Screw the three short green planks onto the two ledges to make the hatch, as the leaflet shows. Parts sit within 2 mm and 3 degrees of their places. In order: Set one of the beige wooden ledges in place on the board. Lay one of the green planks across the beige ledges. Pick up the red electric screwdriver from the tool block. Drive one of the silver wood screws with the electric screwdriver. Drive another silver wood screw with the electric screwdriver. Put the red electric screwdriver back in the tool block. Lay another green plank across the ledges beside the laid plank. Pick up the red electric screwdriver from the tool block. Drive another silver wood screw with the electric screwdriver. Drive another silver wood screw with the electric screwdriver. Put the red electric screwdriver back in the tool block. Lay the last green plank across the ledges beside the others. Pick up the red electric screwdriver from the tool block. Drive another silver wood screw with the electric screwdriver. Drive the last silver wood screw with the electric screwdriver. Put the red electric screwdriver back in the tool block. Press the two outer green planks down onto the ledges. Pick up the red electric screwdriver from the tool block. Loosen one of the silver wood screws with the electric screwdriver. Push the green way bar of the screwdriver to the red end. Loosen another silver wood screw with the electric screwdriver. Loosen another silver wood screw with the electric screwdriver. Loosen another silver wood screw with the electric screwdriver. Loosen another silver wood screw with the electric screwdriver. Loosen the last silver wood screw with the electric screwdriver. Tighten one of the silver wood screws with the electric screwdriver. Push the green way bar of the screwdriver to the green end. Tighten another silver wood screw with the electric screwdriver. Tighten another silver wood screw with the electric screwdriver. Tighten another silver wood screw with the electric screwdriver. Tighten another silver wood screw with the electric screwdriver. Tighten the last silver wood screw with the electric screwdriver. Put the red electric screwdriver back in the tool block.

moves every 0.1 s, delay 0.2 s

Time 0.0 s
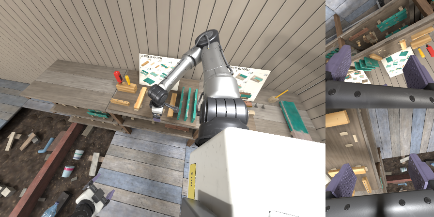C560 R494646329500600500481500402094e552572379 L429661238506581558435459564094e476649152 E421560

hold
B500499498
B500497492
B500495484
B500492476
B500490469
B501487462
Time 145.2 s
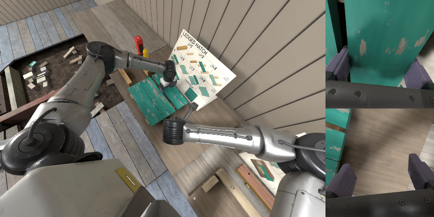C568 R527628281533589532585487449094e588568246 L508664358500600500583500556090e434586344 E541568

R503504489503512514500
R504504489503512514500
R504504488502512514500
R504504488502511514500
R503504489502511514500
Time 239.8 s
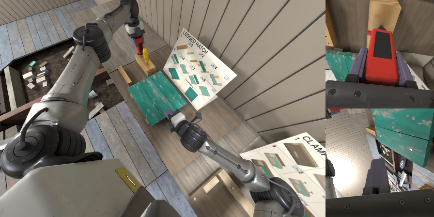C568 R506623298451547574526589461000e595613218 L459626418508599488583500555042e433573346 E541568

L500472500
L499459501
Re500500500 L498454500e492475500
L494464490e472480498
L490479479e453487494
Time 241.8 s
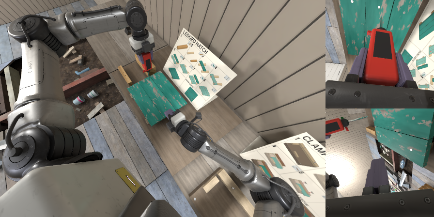C568 R506623298451547574526588461000e595613218 L480604358507599488583501556042e399561338 E541568

L534499459e530496509
L534499459e532495509
L533500460e533496508
L530500462e534496506
L524499470e529496504
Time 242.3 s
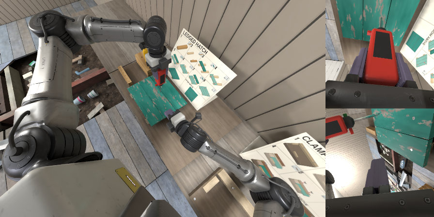C568 R506624298451546574526589461000e595614217 L500606333507599488583500556042e417561344 E541568

L516498480
L508499491
hold
L500499500
hold
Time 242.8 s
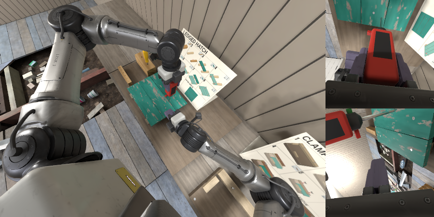C568 R506623298451547574526588461000e595613218 L510605322507599488583501555042e427558345 E541568

R499500502
R494500512
R487500524
R482499533500499500500
R481499535
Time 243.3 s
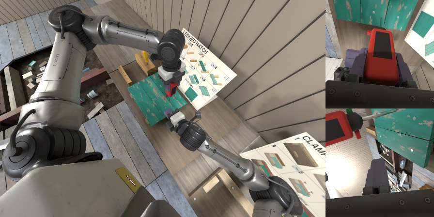C568 R504623301451547574526588461000e592613223 L510605322507599488583501555042e427559346 E541568

R487499528
R493500519
R500500511
R505500506
R508500505
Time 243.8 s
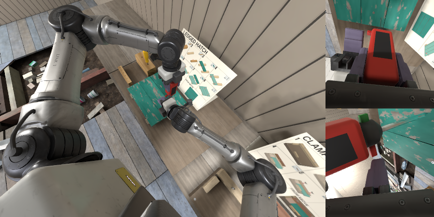C568 R497623315451547573526588461000e585610233 L510605322507599488583501555042e427559345 E541568

R508500504
R505500503
hold
hold
R498500492
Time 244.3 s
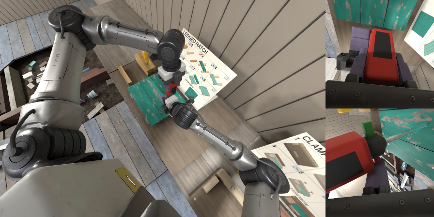C568 R500623318451547573526588461000e586609233 L510605322507599488583500555042e427559345 E541568

R498500483
R509500472
R521501464499500499500
R532502461497500498500
R537503462494500496500
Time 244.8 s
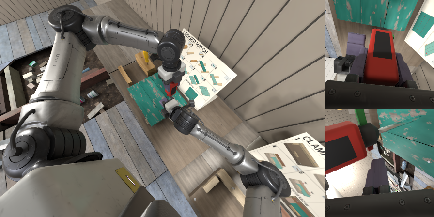C568 R501623311451547573526588461000e589610229 L510605322507599488583501555042e427559345 E541568

R539504465491500494500
R541505467490500494500
R541506468489500493500
R539506470489499493500
R531504476492499495500
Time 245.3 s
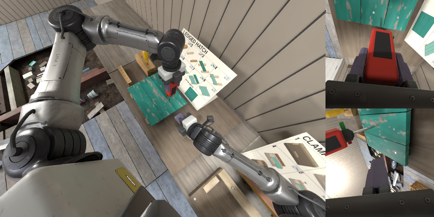C568 R523625289456561566534580450000e608597206 L510605322507599488583500555042e427559345 E541568

R521502484494500497500
R510502492
R503500498499500499500
hold
hold
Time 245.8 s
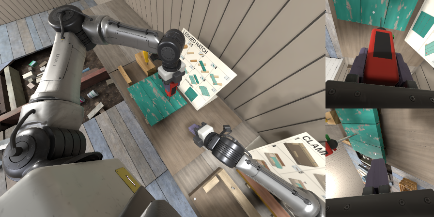C568 R535627280460570559539571441000e613589198 L510605322507599488583501555042e427559345 E541568

L509503505
L519506510
L525508514
L527508515
L522507512
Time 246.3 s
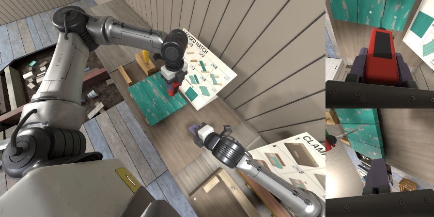C568 R535627280461571559539571441000e614589198 L514606324507599488583501555042e430559346 E541568

L515504509
L508502505
hold
hold
hold
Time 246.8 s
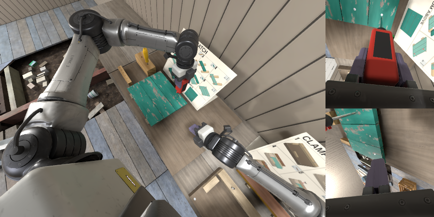C568 R535627280461571559539571441000e613589198 L524610329507599488583501555042e439562346 E541568

L500509500
L500518499
L500517499
L501510500
L501506500e500499500
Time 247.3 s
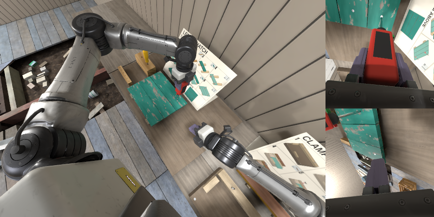C568 R535627280461571559539571441000e613589198 L524616329507599488583501555042e440564346 E541568

L500508500
L500509499
L500511499
hold
L499512499501498499500
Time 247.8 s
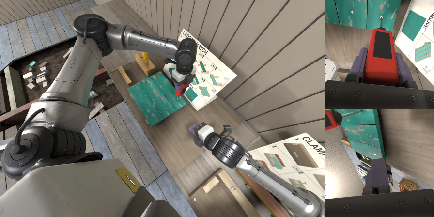C568 R535627280461571559539571441000e613590197 L524617329506599488584501554042e440564346 E541568

hold
hold
hold
L499513499
L499514499
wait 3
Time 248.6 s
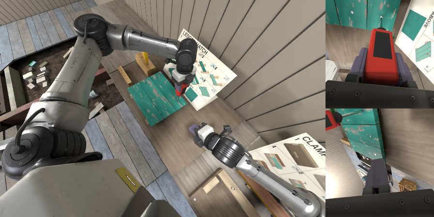C568 R535627280461571559539571441000e613590197 L524617329506599488585501553042e440564346 E541568

hold
hold
L499501499
L497489501
R500500499 L490481513
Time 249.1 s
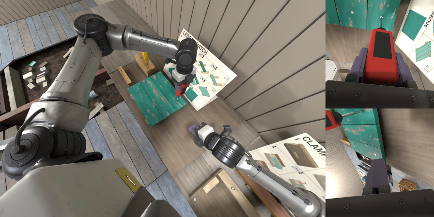C568 R535627280461571559539571441000e613590198 L524617329506599488585501553042e440564346 E541568

L482479527
L477487537
L474495540
L473500541e474498498
L473500541
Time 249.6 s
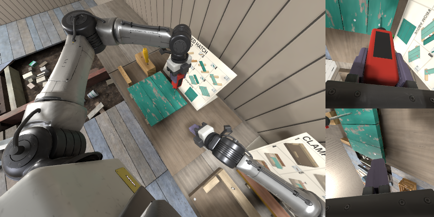C568 R535627280461571559539571441000e614589198 L516610341508599488583500555042e429562346 E541568

L472499542
L473499541
L474499539
L476499536
L481499529
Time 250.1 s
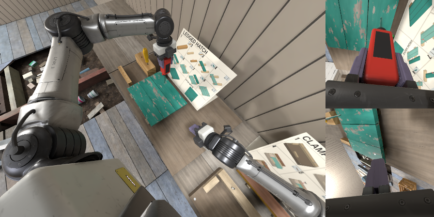C568 R535627280461571559539571441000e614589198 L500610364508599488583500555042e418563344 E541568

L487499520
L494499510e500496500
hold
hold
hold
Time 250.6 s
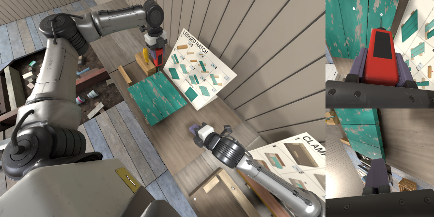C568 R535627280461571559539571441000e614589198 L493610375508599488583500555042e416562344 E541568

L500510500
L500519500
L500518499
L500510500
L500507501
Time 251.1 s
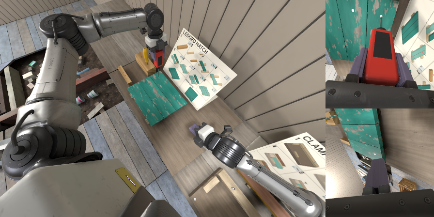C568 R535626280461571559539571441000e614589198 L493615375507599489583500555042e416564344 E541568

L500511500
L500513499
L500515498
hold
L500515498
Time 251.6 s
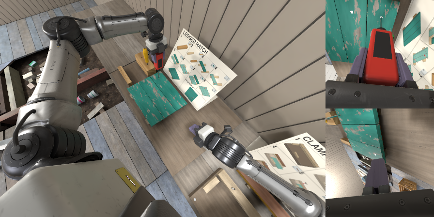C568 R535627280461571559539571441000e614589197 L493617375507599487584501554042e417565344 E541568

hold
hold
hold
hold
hold
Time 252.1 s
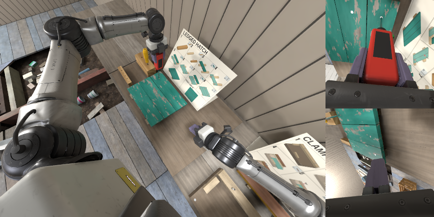C568 R535627280461570559539571441000e614589197 L493616375506599487584502554042e417565344 E541568

hold
hold
hold
hold
L499518498
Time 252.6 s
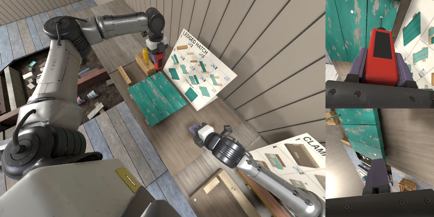C568 R535627280461570559539571441000e614589197 L493616375506599487584502554042e417565344 E541568

L499519497
L499520497
hold
hold
hold
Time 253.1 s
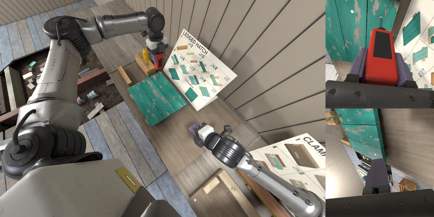C568 R535627280461570559539571441000e614589197 L493616375506599487584502554042e417565344 E541568

hold
hold
hold
hold
hold
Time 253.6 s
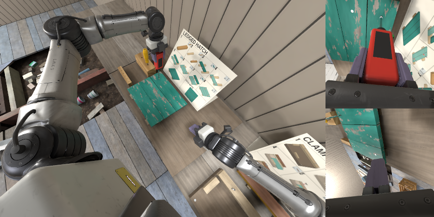C568 R535627280461570559539571441000e614589197 L493615375506599487584502555042e417565344 E541568

hold
hold
hold
hold
hold
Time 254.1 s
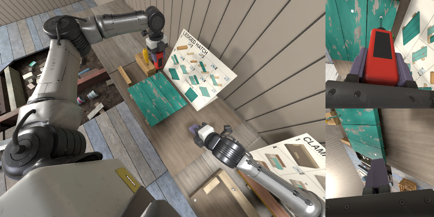C568 R535627280461570559539571442000e614589197 L493615375506599487584502555042e417565344 E541568

L498512496
L498500497
L498491498
L499484500500499499500
L500486501
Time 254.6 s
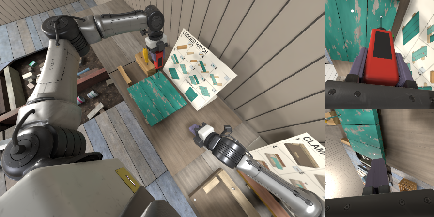C568 R535626280461571559539571441000e613589198 L493614375507599488584500555042e416564344 E541568

hold
hold
L500499500
L498499500
L488499493
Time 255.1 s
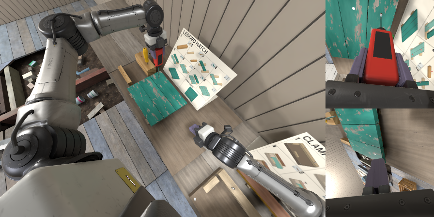C568 R535626280461571559539571441000e614589198 L493610374508599488583500556042e415563344 E541568

L476499485e473497493
L466500479e461497488
L462500477
L468500480
L479499486
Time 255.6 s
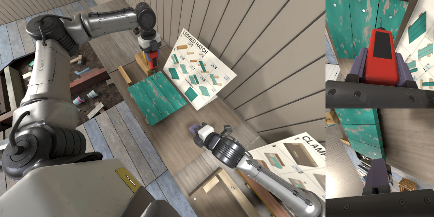C568 R535627280461571559539571441000e614589198 L481610367508599489583499556042e400563339 E541568

L490499493
hold
hold
hold
L500510500
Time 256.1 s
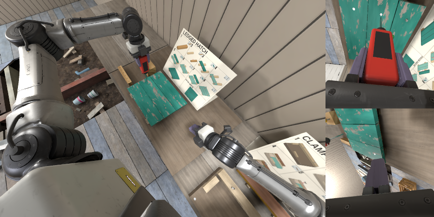C568 R535627280461571559539571441000e613589198 L473610362508599488583500556042e394564336 E541568

L500519500
L500517500
L500509501
L500507501
L500510500
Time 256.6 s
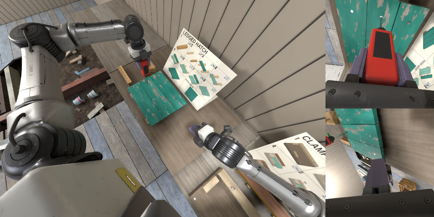C568 R535627280461571559539571441000e613589198 L473616362508599488583500556042e394565336 E541568

L500514498
L500517498
L500517498
hold
hold
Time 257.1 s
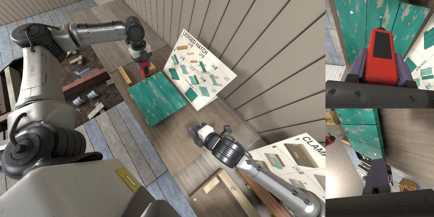C568 R535627280461570559539571441000e614590197 L474617362507599487584501554042e395566336 E541568

L500516497502497499500
hold
hold
hold
hold
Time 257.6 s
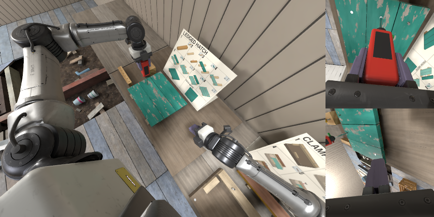C568 R535627280461570559539571441000e614590197 L474617362507599487584501554042e395566336 E541568

hold
hold
hold
L499517497
L499509498
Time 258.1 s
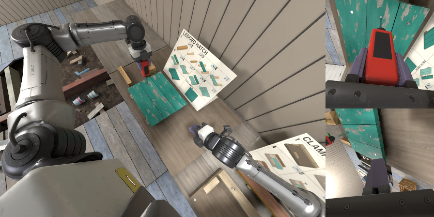C568 R535627280461570559539571441000e614590197 L474616362507599487584501554042e395566336 E541568

L499499498
L498489498
L494479497
L482481490
L470491481
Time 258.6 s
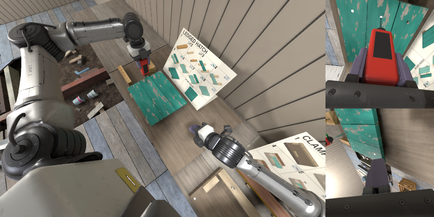C568 R535627280461571559539571441000e613589198 L472611361508599489583499556042e393565336 E541568

L465498476
L467500478
L475500485
L484499490
L492499495
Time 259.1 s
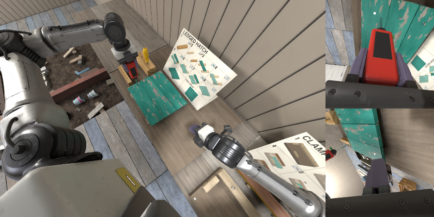C568 R535627280461571559539571441000e614589198 L456610351508599489583499556042e377565325 E541568

hold
hold
hold
hold
L500511500
L500521500
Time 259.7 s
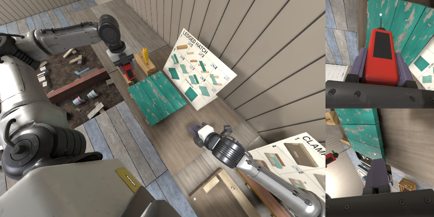C568 R535627280461571559539571441000e613589198 L454610349508599489583499556042e375565323 E541568

L500518500500500501500
L500511500
L500507500
L500510500
L500514499
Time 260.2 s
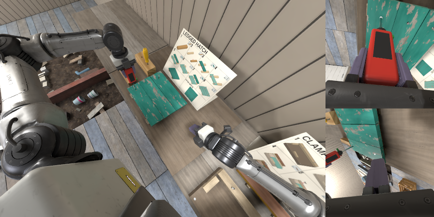C568 R535627280461571559539571441000e613589197 L455617349508599488583500556042e376566324 E541568

L500517498
L500516498
hold
hold
hold
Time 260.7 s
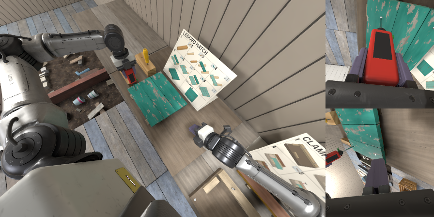C568 R535627280461570559539571441000e614590197 L455617349507599487584501555042e376567324 E541568

hold
hold
hold
hold
hold
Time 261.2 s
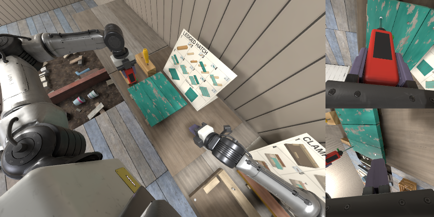C568 R535627280461570559539571441000e614590197 L455617349507599487584501555042e376566324 E541568

hold
hold
L500517497
L499509498
L499499497
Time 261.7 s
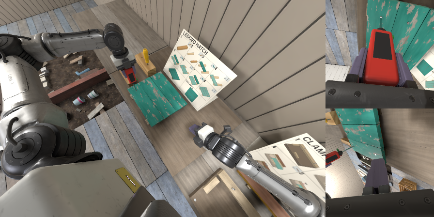C568 R535627280461570559539571441000e614590197 L455616349507599487584501555042e376566324 E541568

L502488494
L507478490
L517481476
Re500499500 L526492462e512494510
L530499455
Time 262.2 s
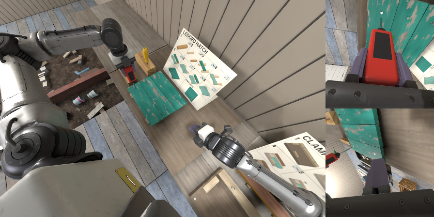C568 R535627280461571559539571441000e614589198 L458610344507599489583500556042e377565325 E541568

L530500455
L530500455
L530499455
Re500500500 L530500456e539495521
L529500459e541494520
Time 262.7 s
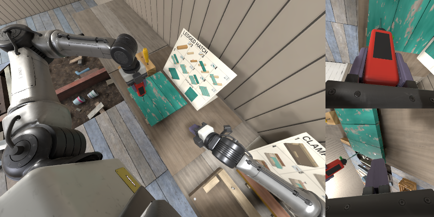C568 R535627280461571559539571441000e614589198 L475610319507599489583500556042e390564334 E541568

Re499503499 L523499468e536495514
L516499477
L507500488
hold
L500499501
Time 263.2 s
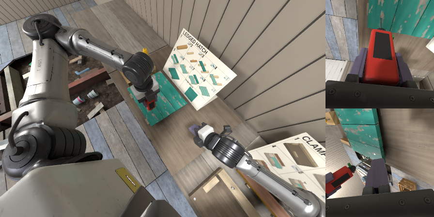C568 R535627280461571559539571441000e613590198 L485610304507599489583500556042e406562341 E541568

hold
hold
hold
L500511500
L501521500
L501519499
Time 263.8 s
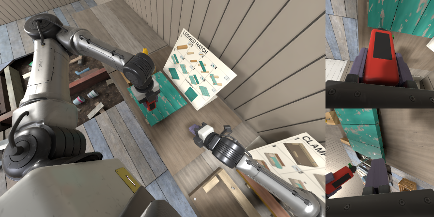C568 R535627280461571559539571441000e613590197 L485612304507599489583500556042e407563341 E541568

L500511500
L500507500
L500511500
L500514499
L500518498
